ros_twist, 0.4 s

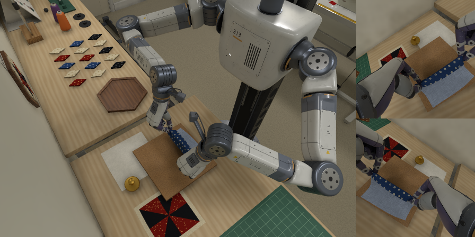R 473 -33 103, -31 24 -92, 95 2 -31, 0, tips 14 40 125, 17 52 126, 6 45 63, -10 43 56, -22 41 51. L 502 119 98, -35 -17 -92, -93 21 32, 1, tips 14 -27 124, 20 -40 122, 6 -45 62, -10 -43 56, -22 -42 51. Base. Camera 776 359 859, -39 -44 -81, -75 67 0

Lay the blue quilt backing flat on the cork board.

right_twist: {linear: {x: 0.041, y: -0.002, z: -0.030}, angular: {x: 0.00, y: -0.13, z: -0.04}}
right_gripper: {position: 0.000}
right_thumb: {thumb_x: 0.000, thumb_y: 0.000, thumb_z: 0.000}
right_index: {index_x: 0.000, index_y: 0.000, index_z: 0.000}
right_middle: {middle_x: 0.000, middle_y: 0.000, middle_z: 0.000}
right_ring: {ring_x: 0.000, ring_y: 0.000, ring_z: 0.000}
right_little: {little_x: 0.000, little_y: 0.000, little_z: 0.000}
left_twist: {linear: {x: 0.051, y: -0.004, z: -0.028}, angular: {x: -0.03, y: -0.13, z: -0.04}}
left_gripper: {position: 0.000}
left_thumb: {thumb_x: 0.000, thumb_y: 0.000, thumb_z: 0.000}
left_index: {index_x: 0.000, index_y: 0.000, index_z: 0.000}
left_middle: {middle_x: 0.000, middle_y: 0.000, middle_z: 0.000}
left_ring: {ring_x: 0.000, ring_y: 0.000, ring_z: 0.000}
left_little: {little_x: 0.000, little_y: 0.000, little_z: 0.000}
cmd_vel: {linear: {x: 0.000, y: 0.000}, angular: {z: 0.000}}
